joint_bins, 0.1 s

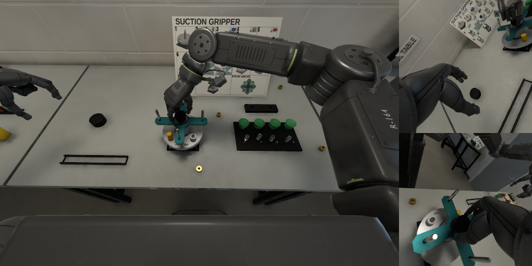R joints 92 19 -90 92 123 -69 -58, 418 61 135, 0 0 -100, -58 82 0, 28, tips 12 11 104, 13 67 106, 6 37 62, -8 34 56, -18 33 50. L joints 125 103 -99 121 100 -78 -4, 380 400 222, 0 0 -100, -91 42 0, 64, tips 12 -1 105, 20 -78 105, 5 -78 105, -9 -34 56, -18 -33 50. Torso joints 688. Base. Head 0 57. Camera 123 2 494, 54 0 -84, 0 -100 0

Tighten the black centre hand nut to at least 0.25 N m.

128 128 128 128 128 128 128 88 128 128 128 128 128 128 128 128 128 128 128 128 128 128 128 128 128 128 128 128 128 128 204 128 128 128 128 128 128 128 128 128 128 128 128 128 128 128 128 128 128 128 128 128
